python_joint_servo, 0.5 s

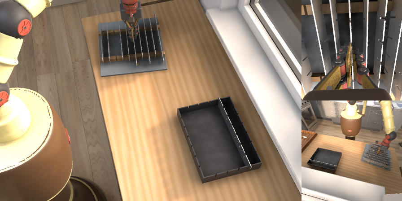R joints -34 48 22 65 0 44 -41, 622 406 66, 0 0 -100, 97 -26 0, 1. Torso joints 355. Base. Camera 274 -799 1284, 19 55 -81, 93 -37 -3
arm.servo_j([-0.601, 0.835, 0.387, 1.140, -0.002, 0.776, -0.709])
arm.gripper.move(0.001)
torso.move(0.355)
base.move(0.000, 0.000, 0.000)

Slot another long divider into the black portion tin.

arm.servo_j([-0.599, 0.775, 0.376, 1.168, -0.002, 0.818, -0.710])
arm.gripper.move(0.000)
